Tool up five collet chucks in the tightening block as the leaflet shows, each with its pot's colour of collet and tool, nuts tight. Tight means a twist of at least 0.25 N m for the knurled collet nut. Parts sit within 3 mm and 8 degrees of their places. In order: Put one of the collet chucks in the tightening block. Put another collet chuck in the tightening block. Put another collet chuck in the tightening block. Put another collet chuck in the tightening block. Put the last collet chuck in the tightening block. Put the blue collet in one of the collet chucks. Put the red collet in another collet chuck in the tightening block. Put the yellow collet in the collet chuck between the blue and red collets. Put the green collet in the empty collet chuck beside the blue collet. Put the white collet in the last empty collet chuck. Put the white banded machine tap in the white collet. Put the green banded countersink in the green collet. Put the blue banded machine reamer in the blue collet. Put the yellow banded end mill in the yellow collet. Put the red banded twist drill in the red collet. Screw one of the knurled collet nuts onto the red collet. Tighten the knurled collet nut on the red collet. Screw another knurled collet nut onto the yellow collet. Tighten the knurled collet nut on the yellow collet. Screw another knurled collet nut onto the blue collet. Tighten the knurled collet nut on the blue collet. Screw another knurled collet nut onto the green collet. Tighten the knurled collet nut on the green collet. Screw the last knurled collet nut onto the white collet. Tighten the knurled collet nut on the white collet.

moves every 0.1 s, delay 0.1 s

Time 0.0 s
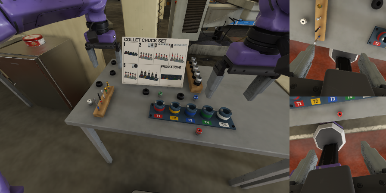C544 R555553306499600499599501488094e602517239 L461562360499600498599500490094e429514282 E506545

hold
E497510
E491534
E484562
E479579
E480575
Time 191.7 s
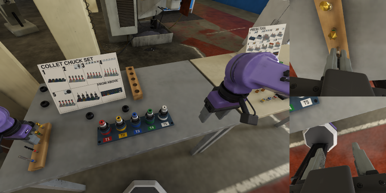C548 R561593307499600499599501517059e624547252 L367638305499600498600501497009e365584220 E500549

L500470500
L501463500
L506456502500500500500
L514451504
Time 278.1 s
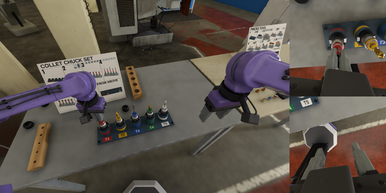C548 R561592307499600499599501517059e624546252 L446617322499600498600501498007e375564277 E500549

L500506499
L500506499e498507499
L500506500
L500506500
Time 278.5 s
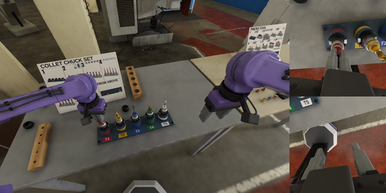C548 R561592307499600499599501517059e624546252 L446620322499600498600501498007e375565277 E500549

L500506500
hold
L500500501
hold
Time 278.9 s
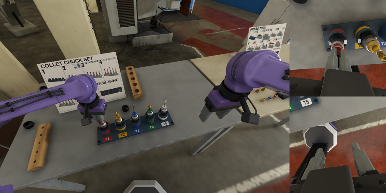C548 R561592307499600500599501517059e624546253 L446620322499600499600501498007e375566278 E500549

hold
hold
hold
hold
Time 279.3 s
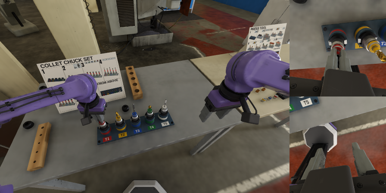C548 R561592307499600499599501517059e624546252 L446620322499600498600501498007e375566277 E500549

L500501500500500500527
hold
hold
L500500499
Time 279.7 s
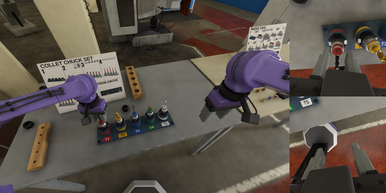C548 R561592307499600499599501517059e624546252 L446620322499600498600501498034e375566277 E500549

L500499499
L500495500
L499490501
L500482503
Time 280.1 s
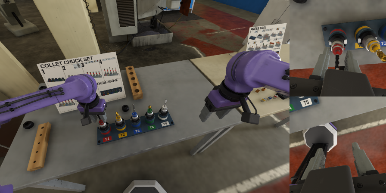C548 R561592307499600499599501517059e624546252 L446619322499600498600501498034e375566277 E500549

L500473504500500499506
L497464507
L492459511501500499507
L479469520e499493496
